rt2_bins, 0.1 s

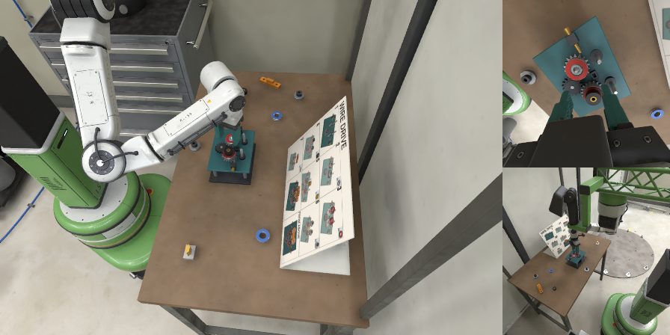R 620 -63 147, 0 0 -100, 93 -38 0, 46. Base. Camera 780 -702 935, -9 55 -83, 100 7 -6

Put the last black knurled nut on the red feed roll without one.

0 129 139 129 128 128 167 121 128 128 128
